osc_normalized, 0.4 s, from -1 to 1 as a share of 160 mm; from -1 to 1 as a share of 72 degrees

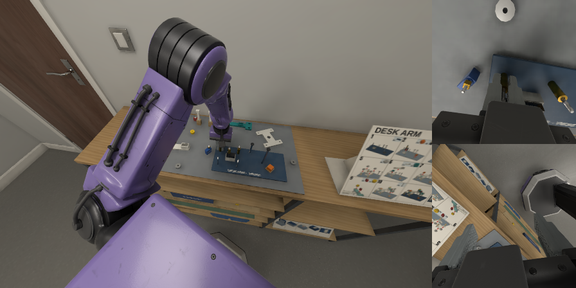R 391 -335 301, 0 0 -100, -99 10 0, 94. L 481 262 50, 0 0 -100, 41 -91 0, 13. Base. Head 34 52. Camera 113 42 614, 52 34 -78, 56 -83 0

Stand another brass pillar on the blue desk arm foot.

[0.000, 0.000, 0.000, 0.000, 0.000, 0.000, -1.00, -0.001, 0.000, 0.006, 0.000, 0.000, 0.000, 0.47, 0.000, 0.000, 0.000, 0.000, 0.000]
